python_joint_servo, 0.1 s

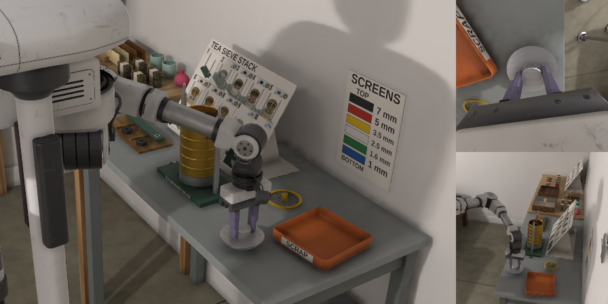R joints -64 83 106 116 103 79 37, 657 37 49, -1 0 -100, -100 3 1, 39. Torso joints 684. Base. Camera -233 -1020 959, 55 70 -46, 80 -60 5
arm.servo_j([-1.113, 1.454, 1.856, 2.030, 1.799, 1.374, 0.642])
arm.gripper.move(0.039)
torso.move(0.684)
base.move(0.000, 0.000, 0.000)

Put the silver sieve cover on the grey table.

arm.servo_j([-1.108, 1.437, 1.886, 2.015, 1.829, 1.350, 0.641])
arm.gripper.move(0.028)
